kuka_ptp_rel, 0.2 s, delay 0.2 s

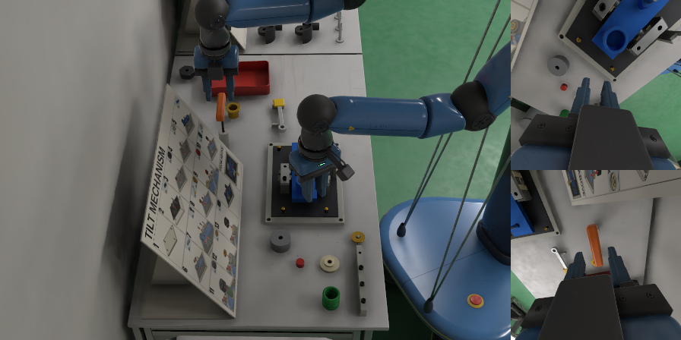R joints 1 46 56 0 -102 -66, 685 -226 169, 0 0 -100, 90 -43 0, 40. L joints -14 31 74 0 -104 -72, 599 90 113, 1 0 -100, -100 -7 -1, 22. Torso joints 774. Base. Camera 1071 986 1286, -24 -63 -74, -92 40 -4

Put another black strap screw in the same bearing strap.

L: PTP_REL {A1 2.93, A2 -1.40, A3 2.28, A4 -0.03, A5 -1.05, A6 19.91}
